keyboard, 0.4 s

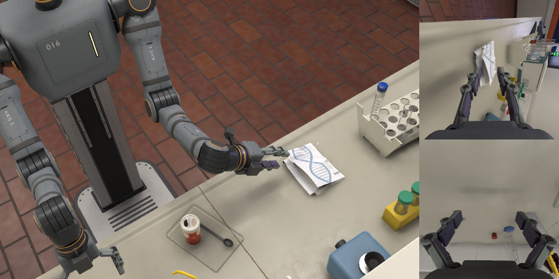R -333 1012 417, 14 96 -23, 85 0 53, 106. L 98 1045 768, 71 59 38, 56 -80 21, 36. Camera 2029, -6 78 63, 100 8 0

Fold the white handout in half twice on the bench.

L> d5 f15 w4 k1 q5 l3
